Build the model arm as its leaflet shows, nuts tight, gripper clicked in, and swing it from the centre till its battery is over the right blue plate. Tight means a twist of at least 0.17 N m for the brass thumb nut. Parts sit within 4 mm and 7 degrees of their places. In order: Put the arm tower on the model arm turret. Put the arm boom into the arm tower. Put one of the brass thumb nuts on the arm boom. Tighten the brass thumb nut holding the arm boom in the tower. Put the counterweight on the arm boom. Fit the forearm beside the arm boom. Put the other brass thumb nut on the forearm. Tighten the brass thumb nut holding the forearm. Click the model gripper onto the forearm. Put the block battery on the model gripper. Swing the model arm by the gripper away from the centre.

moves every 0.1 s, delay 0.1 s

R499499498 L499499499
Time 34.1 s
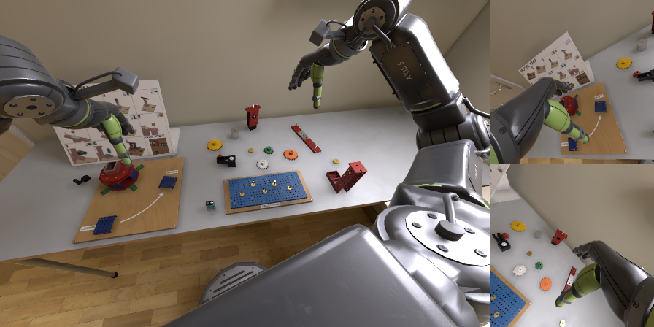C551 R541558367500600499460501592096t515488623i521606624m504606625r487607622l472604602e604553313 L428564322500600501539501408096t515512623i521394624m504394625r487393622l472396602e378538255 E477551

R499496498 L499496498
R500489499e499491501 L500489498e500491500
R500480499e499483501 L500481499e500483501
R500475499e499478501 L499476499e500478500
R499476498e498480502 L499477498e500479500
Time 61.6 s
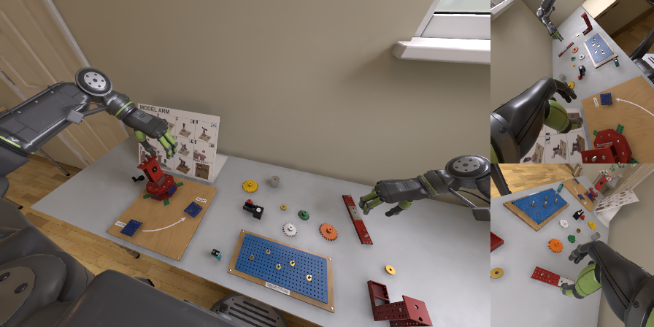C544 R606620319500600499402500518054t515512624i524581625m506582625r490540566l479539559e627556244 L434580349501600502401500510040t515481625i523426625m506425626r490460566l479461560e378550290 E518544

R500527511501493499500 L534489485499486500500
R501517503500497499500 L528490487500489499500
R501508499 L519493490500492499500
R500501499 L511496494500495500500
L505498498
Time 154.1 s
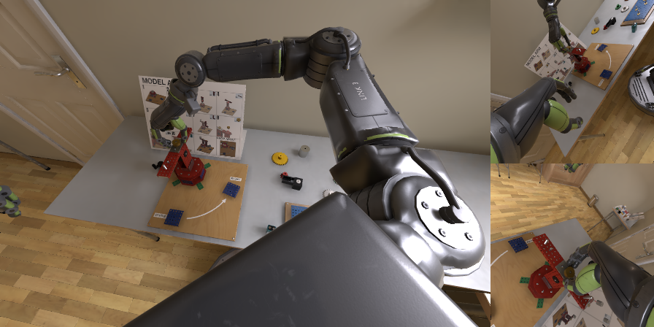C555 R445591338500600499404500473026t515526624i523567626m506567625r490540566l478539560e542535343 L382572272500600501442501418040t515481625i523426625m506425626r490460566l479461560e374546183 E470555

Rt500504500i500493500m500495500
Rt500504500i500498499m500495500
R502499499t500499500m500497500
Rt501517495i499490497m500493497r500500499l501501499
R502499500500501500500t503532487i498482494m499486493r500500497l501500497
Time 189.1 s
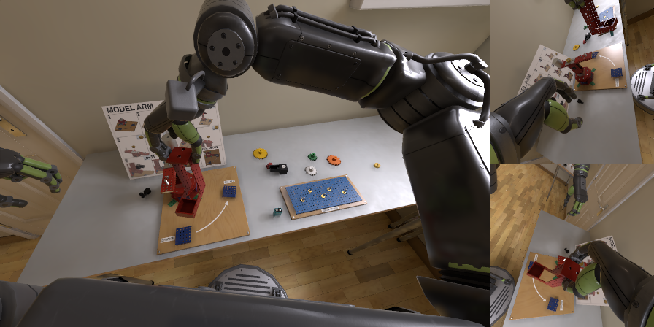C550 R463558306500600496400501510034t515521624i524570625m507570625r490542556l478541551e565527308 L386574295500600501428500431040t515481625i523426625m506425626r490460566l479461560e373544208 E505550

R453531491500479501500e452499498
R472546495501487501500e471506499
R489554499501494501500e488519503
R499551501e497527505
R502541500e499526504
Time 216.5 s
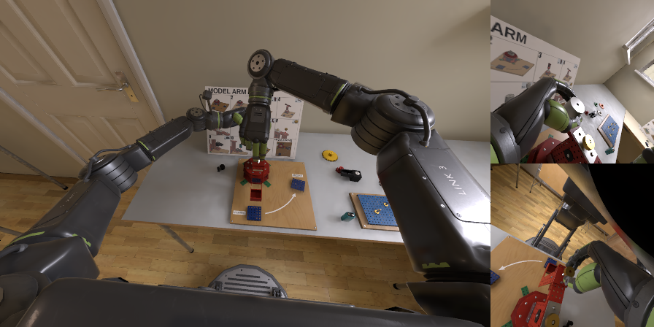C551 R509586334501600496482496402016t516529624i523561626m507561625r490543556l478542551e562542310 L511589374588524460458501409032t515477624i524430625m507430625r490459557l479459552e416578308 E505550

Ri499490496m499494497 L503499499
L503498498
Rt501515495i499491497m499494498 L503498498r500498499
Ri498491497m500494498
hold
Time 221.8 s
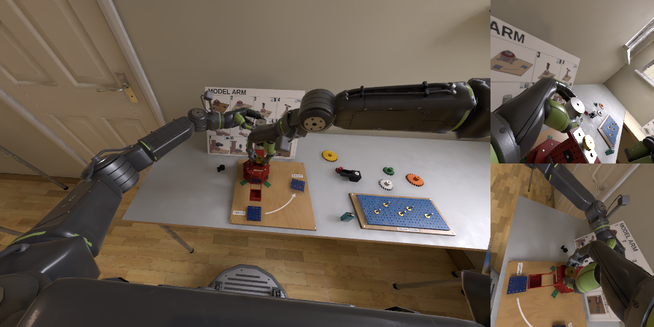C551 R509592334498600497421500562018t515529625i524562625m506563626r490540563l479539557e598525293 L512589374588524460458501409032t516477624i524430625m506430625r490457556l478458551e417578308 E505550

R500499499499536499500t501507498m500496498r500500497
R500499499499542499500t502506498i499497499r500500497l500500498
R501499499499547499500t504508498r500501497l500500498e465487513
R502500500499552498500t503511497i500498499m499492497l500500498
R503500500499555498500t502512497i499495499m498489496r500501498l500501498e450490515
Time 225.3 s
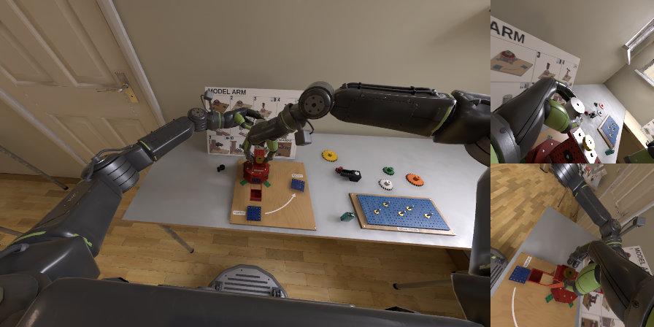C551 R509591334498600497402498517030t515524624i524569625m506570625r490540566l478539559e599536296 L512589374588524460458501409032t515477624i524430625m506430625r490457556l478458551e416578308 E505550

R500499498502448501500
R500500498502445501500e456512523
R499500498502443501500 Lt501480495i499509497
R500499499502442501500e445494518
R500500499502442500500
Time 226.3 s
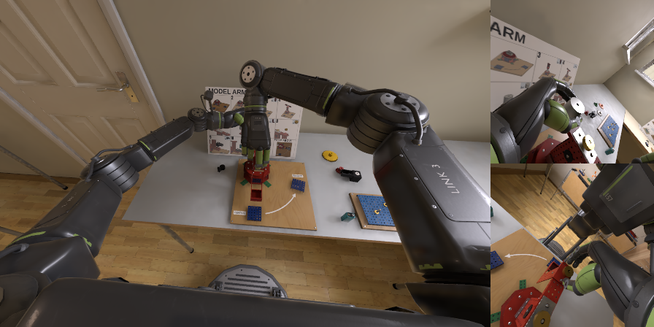C551 R509591333497600497508497400030t515524624i524569625m506570625r490540566l478539559e560541310 L512589374588524460458501409032t515477624i524430624m506430625r490457556l478458551e417578308 E505550

hold
R499500497t500504500i500496500m500496500
R498501496499501500500t500505500
R500500496499502500500i500496500m500496500
R501499498500504500500t500499500i500496500m500496500
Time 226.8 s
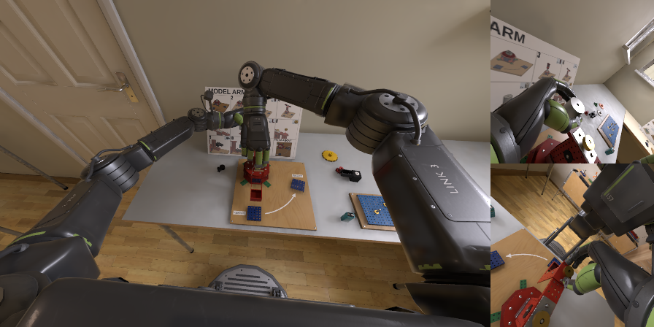C551 R509591333497600497508497400025t515526624i524566625m506567625r490540566l478539559e559541310 L512589374588524460458501409032t515477624i524430624m506430625r490457556l478458551e417578308 E505550

R502499499500512499500t500505499i500499500m500499500
R502499499500521499500t501519494i499494498m500493497r500500498l500500498
R502499499499535499500t504533487i498488495m499488494r500500497e527499496
R502499499499548499500t506537483i498485494m499485493r500500497l501500497
R502498498499553499500t507530487i498486495m500492496r500500497
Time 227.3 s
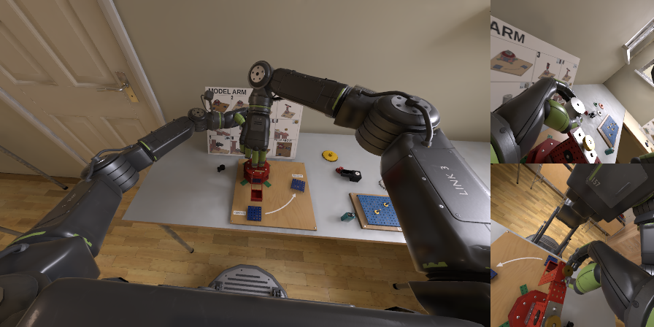C551 R509591333498600497474497403013t512532623i523562624m506558622r490540564l478540558e566541309 L512589374588524460458501409032t515478624i524431624m506431625r490457556l478458551e417578308 E505550

R502497497499554500500t510528489i497484495m500495499r500500497l501501498e550496484
R501497497499553500500t512525490i497486495m500497499r500500497l501501498
R501498497499551500500t514519494i498490497m500498500r500500497l500500498e541486479
R501498496499546500500t514511497i499495498m500503501l500500498
R500497496499540500500t510506499i499498499m500505502r500501497l500500498
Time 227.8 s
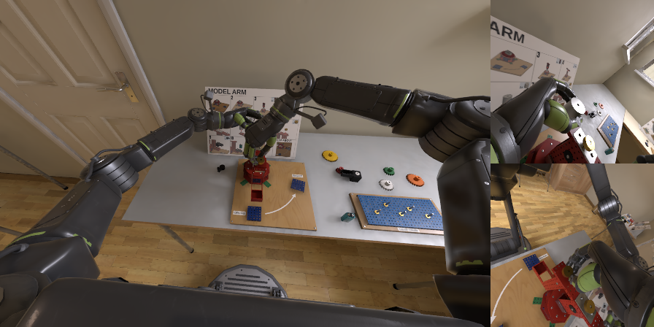C551 R509592334498600497405498468004t506538621i523560624m506553621r490540560l479540554e591538300 L512589374588524460458501409032t516478624i524431624m506431625r490457556l478458551e416578308 E505550

R500497495499534500500t509502500i500499500m500506503l500501498e512477487
R499497495499530500500t509500500i500500501m501505502e507472488
R499498495499527500500t509499501m501504501r499502499l500501499e501471490
R499498495499526500500t508499501i500500499m500503501r499501501l500500501
R499499496499525499500t506501501i500498499r500501502
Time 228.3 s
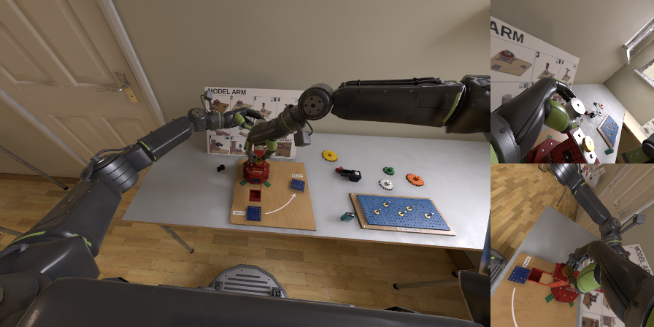C551 R509591334497600497405498531014t509534623i524564626m506561624r490541557l478541552e597525293 L512589374588524460458501409032t515478624i524431624m506431625r490457556l478458551e416578308 E505550

R499500497500524499500t505505499i500496499m500499500
R500500498500525499500t503511497i499494499m500496499r500501500
R500500498499526499500t501515495i499493498m500494498r500500499l500500499e481474496
R501500498499529498500r500501498l500501499e490495503
R502500499499534499500t504514496i499493498m499493497
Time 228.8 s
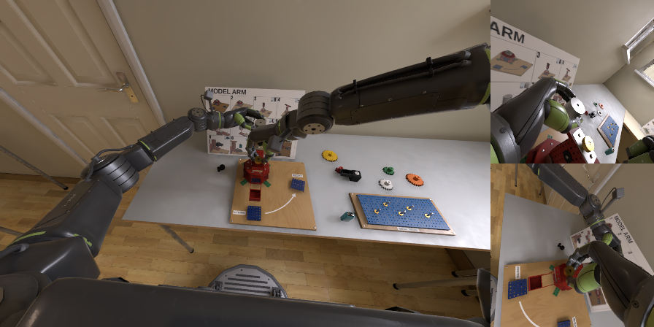C551 R509591334497600497430500571015t509533623i524563625m507563625r490542558l478541553e589507290 L512589374588524460458501409032t515478624i524431624m506431625r490457556l478458551e417578309 E505550

R501500500499541499500l500501499
R500500499499546499500m500494498
R500500499499550498500
R500500500499553498500t503513497i499495499r499500499e459506518
R500499500499554498500t503512497m500496499e462517521
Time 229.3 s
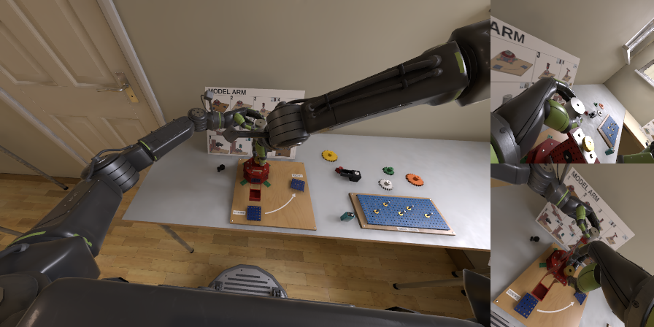C551 R509591334497600497500503600014t509533623i524562625m506561624r490543557l478542551e577505295 L512589374588524460459501409032t515478624i524431624m506431625r490457556l478458551e417578309 E505550

R502500499498555498500t503511497i499497499m500497499
R502500499498555498500t504508498i499499500m500498500
R501500498498552498500t505506499i500501500m500499500
R501500498499535499500t506505499i500503501
R501500498499515499500t505504500m500499500r500500501l501499501
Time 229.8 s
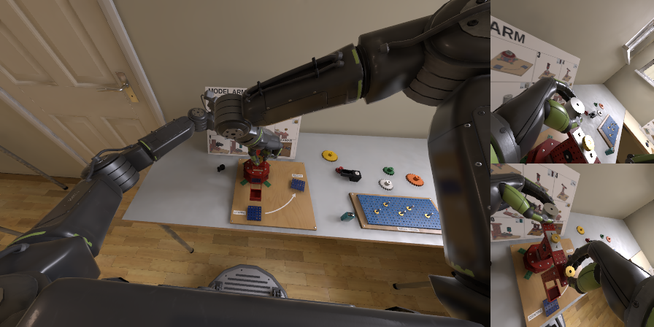C551 R510591334497600498584503553015t507532623i524562625m507562625r489543556l478542551e557512302 L512589374588524460459501409032t515477624i524430624m506430625r490457556l478458551e417578309 E505550

Rr500499502l501499502
Rt504505499i500499500
Rt504504500m500499500r500499502
R500500500500500501500t503503500r500500501
R500500501t501501500i499500500m500500499r500500499
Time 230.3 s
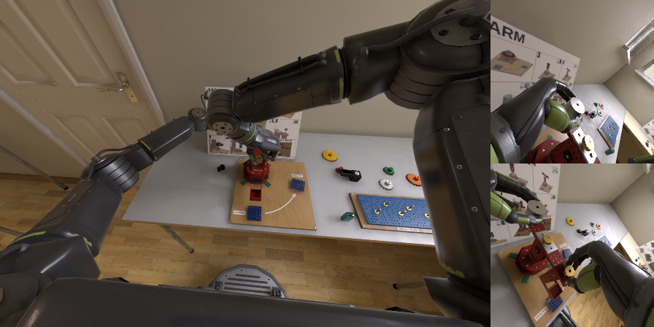C551 R510591334498600498591503542016t509531624i524563625m507562625r490542559l478541553e554513303 L512589374588524460458501409032t515477624i524430624m506430625r490457556l478458551e417578309 E505550

R501500501500499501500t500499500i500502500m500501500
R501500501500497501500t500497500i500504500m500504500
R501499500500491501500t501496500i500506500m500506500e503496498
R501498499500473501500t504495500i500504500m500506500r500499503l500500502
R501497498501454501500t506495500r500497503
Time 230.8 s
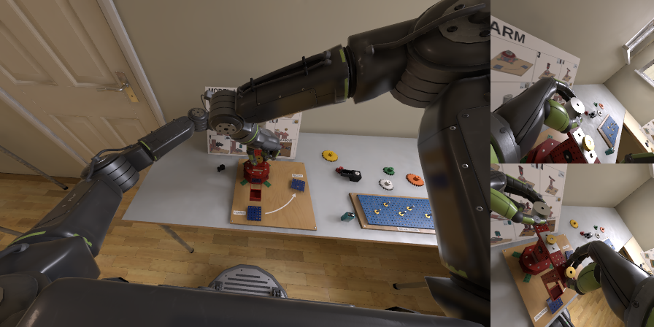C551 R510591334497600498585504552025t508527624i524568625m507567625r490542558l478541553e555512302 L512589374588524460458501409032t515477624i524430624m506430625r490457556l478458551e417578308 E505550

R501498498502445501500t505498500r500499506l501498503e542494491
R501498498502443501500l501498504
R501498498502443501500l500499502e552506488
R500499499501445502500t501501500r500500502l500500502
R500499499501449502500r500500502l500500502e544513487
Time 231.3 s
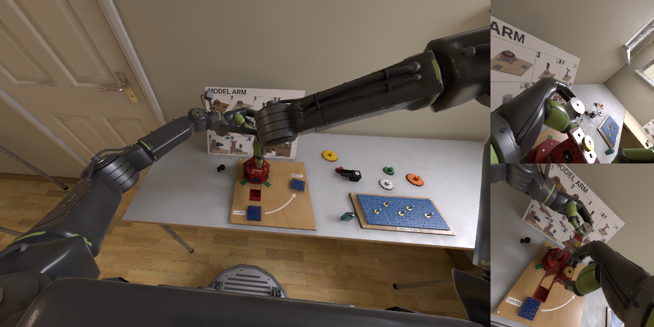C551 R509591334498600497499503600030t514524624i524569625m507569625r490540564l478539558e578511298 L512589374588524460458501409032t515477624i524430624m506430625r490457556l478458551e417578309 E505550

R501499499502454502500e533507486 Lt502479495i499508499
R501499498501459501500l501500501
R500499499501464501500
R500498500501468502500
R500498500501469502500e516530503
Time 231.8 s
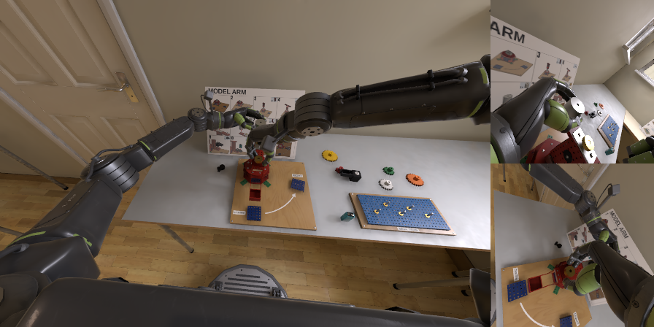C551 R509591334498600497428500569029t515525624i524569625m507569625r490540566l479539560e594515292 L512589374588524460459501409032t515477624i523430625m506430625r490457556l478458551e417578309 E505550

R500499500501469501500e515542507
R501500499501467501500
R501500499501463501500
R500499499501458501500
R500499498501453501500e479527518
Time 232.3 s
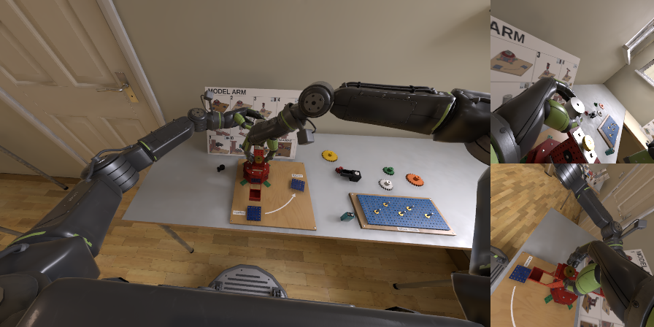C551 R509591334497600497401498512029t515525624i524569625m507569625r490540566l479539560e599534295 L512589374588524460459501409032t515477624i523430625m506430625r490457556l478458551e416578308 E505550

R500500498502448501500
R500500499502445501500
R500500499502444501500e449507523
R500499498502443500500e445496519
R500499498503442500500
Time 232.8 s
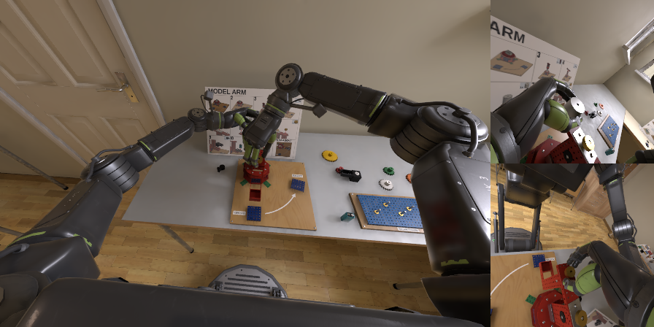C551 R509591334497600497436495423029t515525624i524569625m507569625r490540566l479539560e581544306 L512589374588524460459501409032t516477624i523430625m506430625r490457556l478458551e416578308 E505550

R500500499503443500500e447494510
R501501499502452500500e458490505
R501499499501474499500
hold
R502500499501499499500
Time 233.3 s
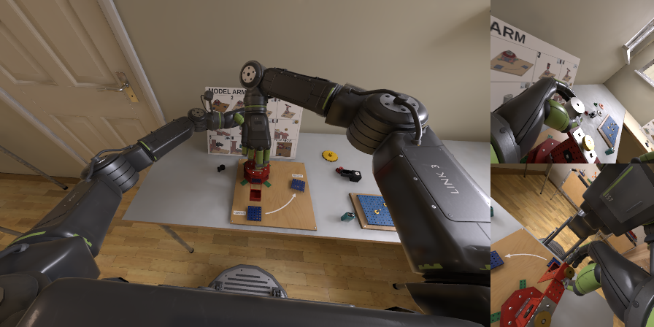C551 R509591333497600497508497400029t515525624i524569625m507569625r490540566l479539560e560541310 L512589374588524460459501409032t515477624i523430625m506430625r490457556l478458551e417578308 E505550

R502499499
R501499499t500503500i500496500m500497500
Rt500504500i500495500m500495500
R501501499500501500500t500504500i500495500
R501501499500502500500t500501500i500499500m499499500
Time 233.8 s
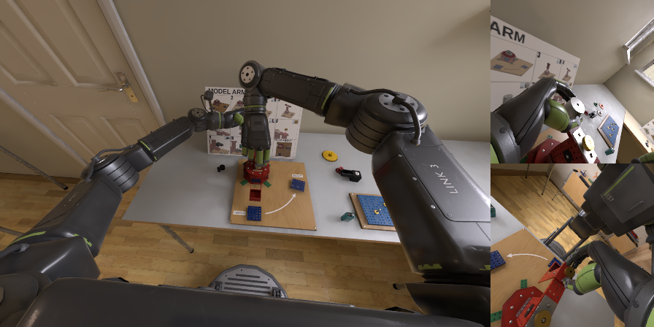C551 R509591334497600497508497400024t515527624i524565625m507566625r490540566l479539560e559541310 L512589374588524460458501409032t515477624i523430625m506430625r490457556l478458551e417578308 E505550

R501500499500504500500t501506499i499498499m499498499r500500499l500500499
R501499499500510500500t501507498i499498499r500500498l500500498
R501500498500519500500t501508498i500497499m500498499r500500497l500500498
R502500498499532499500t502509498i500496499m500498499r500500497l500500498e524500497
R502499498498545499500t503510498m500498499
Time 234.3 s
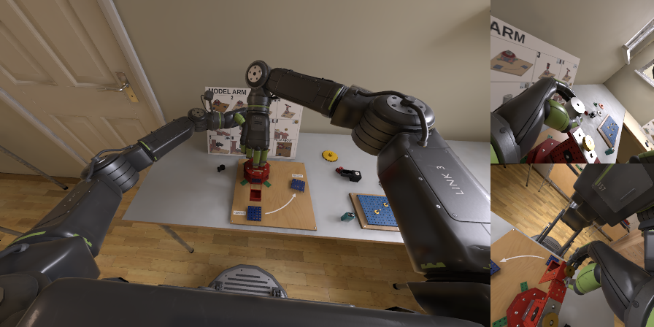C551 R509591334497600498485498401020t513528624i524564625m506563624r490540564l479539558e563542310 L512589374588524460458501409032t516477624i523430625m506430625r490457556l478458551e417578308 E505550

R502499498498553499500t504511497i499496499m500498499r500501498l500500498e547500489
R502499498498554499500t504511497i499496499m500497499
R501499498499554500500t504513497i499494499m500494499l501501499e548492481
R500499498499552500500t503513497i499493498m500493498r500500499
R501499498499547500500t503514496i499492498
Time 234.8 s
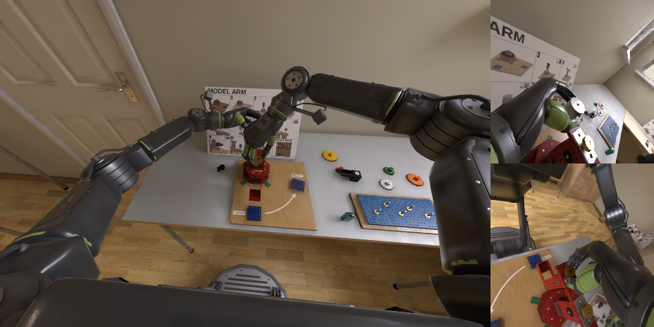C551 R509591334498600498410497457017t513531623i524563625m506563625r490541561l479540555e586540303 L512589374588524460458501409032t515477624i523430625m506430625r490457556l478458551e416578308 E505550

R500499498499541500500t503516495i499491497m500492497r500500499l500500499e522482484
R500499499499536500500t503518495m500491497r500501498
R500499499499531500500t504519494i498491497l500500498
R500499499500528500500t504520494i498491497m499490496r500501498l500501498e502472490
R500500498500525500500t504521493i498490497m499489496r500501498
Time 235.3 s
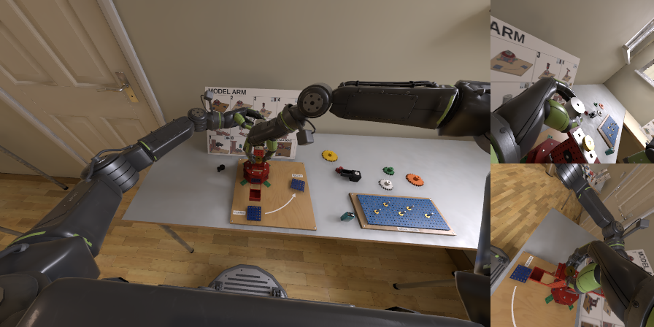C551 R509591334498600497403498525016t512531624i524562625m506563625r490542559l478540554e598529295 L512589374588524460458501409032t515477624i523430625m506430625r490457556l478458551e417578308 E505550

R500500498499524499500t504519494i498491497m500490496r500501498l500501498
R500500499499525499500t504517495m500491497r500501498e482463494
R500500499499526499500t504516496i498493498m500492497
R501500499499527499500t504514496i499494498m500493497e481473496
R501500499499530499500t504513496e492496502
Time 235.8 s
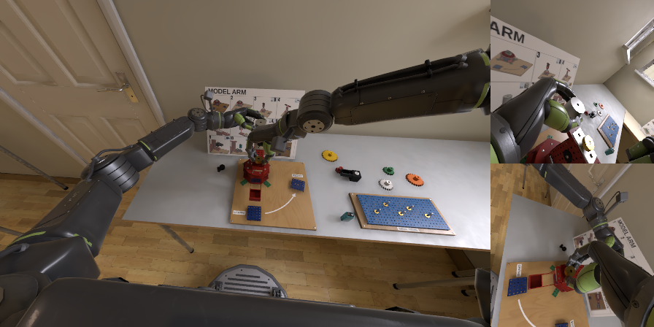C551 R509591334498600497425500566016t512531624i524562625m506563625r490543557l478542551e591510291 L512589374588524460458501409032t515477624i523430625m506430625r490457556l478458551e417578309 E505550

R501500499499534499500t503511497i499495499m500494498
R501500500499540499500t504511497
R501500500499546499500t505512497i499497499
R502500501499551498500t506511497i500499499
R503501501499554498500t505509498i500499500e457500516
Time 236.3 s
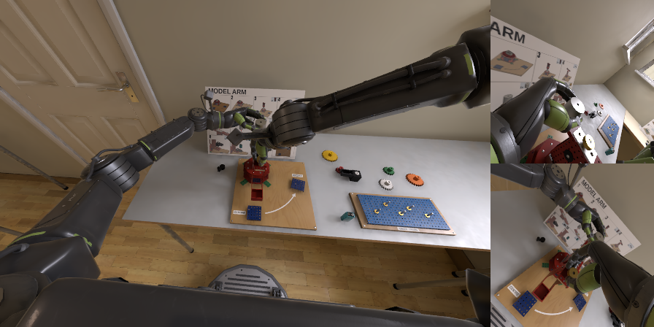C551 R509591334497600497487503599015t512531624i523557624m508565626r490543557l478542551e582506293 L512589375588524460459501409032t516477624i523430625m506430625r490457556l478458551e417578309 E505550

R504501500499556498500t501506499i500499500r499500499e456507517
R505501498498555498500t500504499m499495498e456508515
R505501495497555498500t499501500m499495499e457508511
R503500494497555499500t499498501i500502501m499496499e460511509 Lt501479494i499508498m500506499
R502500493498539499500t498495501m499495499r500500501
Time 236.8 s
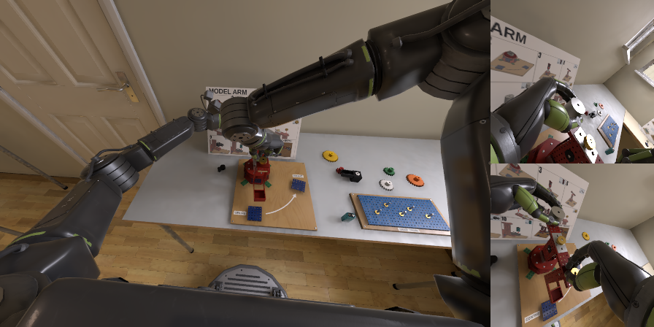C551 R510591335497600499578503563006t518540622i523557624m507565626r489543556l478542551e560508300 L512589374588524460458501409032t516478625i523431625m506431625r490457556l478458551e417578308 E505550

R501500492498516499500t497494501i500503501m499495498r500499502l501499502
Rm499495498r500499503l501499503
Rt495496501m499496499r500499503l501499503
Rm499497499
R499501495t498500500m500499500r500499500l501500500
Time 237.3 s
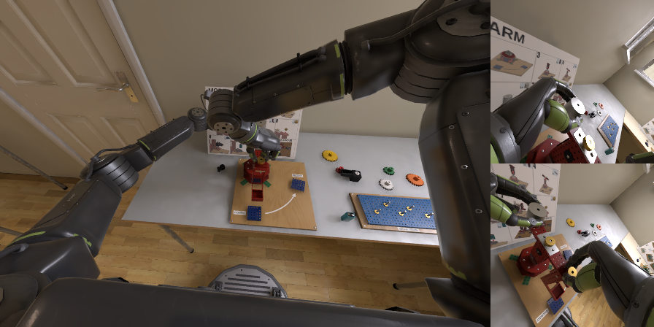C551 R510591334498600499591502542016t519532624i523560625m507565626r490542560l479540554e553510301 L512589374588524460458501409032t515478624i523431625m506431625r490457556l478458551e417578308 E505550

R498501495498499501500t502503499m501500500r500500498l500500498
R499500495498498501500t503500499i500501500m501503500
R500499496498495501500t502498499i500503499m500504499
R500498498499479501500t499494500i500506499m499505499r500500502l500500502
R500498499500458502500t497494501i500507500m499502500r500499504l501498503
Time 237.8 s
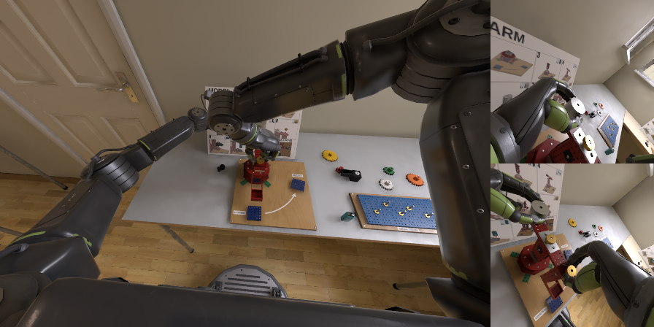C551 R510591334498600498587503549021t520531623i524564625m507569626r490542558l478540553e553510301 L512589374588524460458501409032t515478624i523431625m506431626r490457556l478458551e417578308 E505550

R501498499501447502500t496495501i500506500l501499505e540492492
R502498499502443502500m500498500r500500503
R501498499502443502500i500501500r500501503l500501503e551503489
R500498499502444502500t499499500i500499500r500500502l500500502
R500498499502449502500r500500502
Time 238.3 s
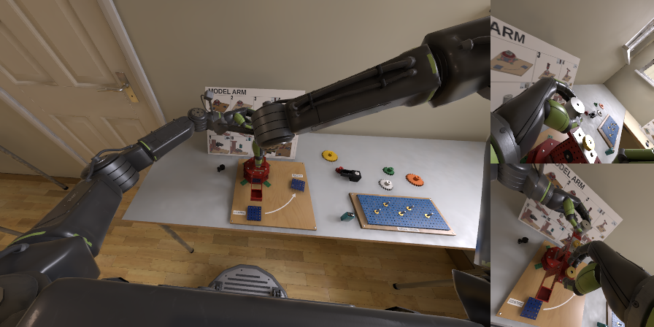C551 R509591334497600497505503600030t516525624i524571625m506569626r490541564l478539558e575508297 L512589374588524460459501409032t515477624i523430625m506430626r490457556l478458551e417578309 E505550

R501499499502454501500e537512488
R501499499501459501500r500499501e523504489
R500499500500464501500i500499501m500501500r500499501
R500499500501468502500
R500499500501470502500e518526502 Lt501480495m499508498
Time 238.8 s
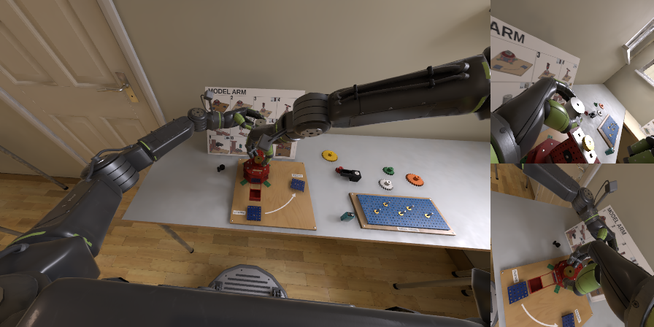C551 R509591334498600497432501573030t516524624i524570625m506569625r490540566l478539559e592512291 L512589374588524460458501409032t515477624i523430625m506430626r490457556l478458551e417578309 E505550

R500499499501469501500e518541507
R501499499501468501500
R502500499501465501500
R501500499502461500500
R500500498502455501500
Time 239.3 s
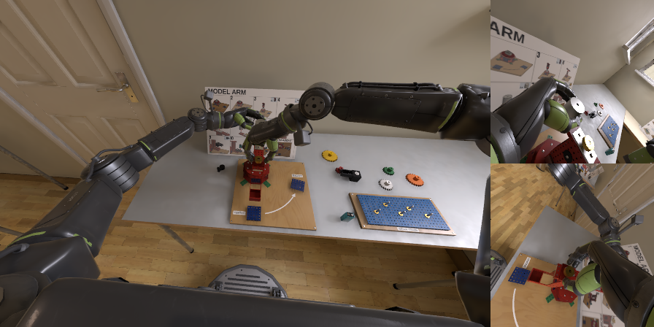C551 R509591334497600497402498520030t516524624i524569626m506569625r490540566l478539559e599531294 L512589374588524460459501409032t515477624i523430625m506430626r490457556l478458551e416578308 E505550

R499499498501450501500e472525521
R499499498502447501500
R499499499502444501500e453510523
R500500499502443501500
R500499498502443500500e445499517
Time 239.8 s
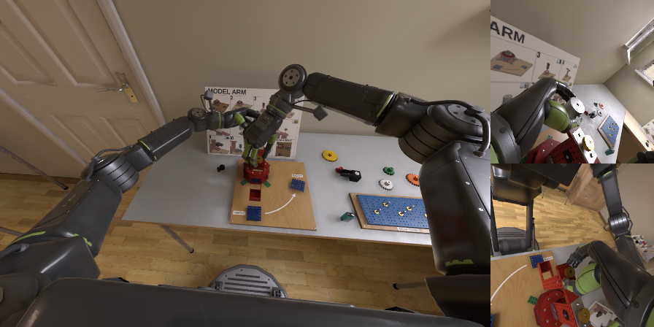C551 R509591334497600497428496430030t516524624i524569626m506570625r490540566l478539559e584543305 L512589374588524460458501409032t515477624i523430625m506430626r490457556l478458551e416578308 E505550

R501500498502442500500e445493512
R501501499503444500500e448491509
R501501499502463499500
R501500499501485499500
hold
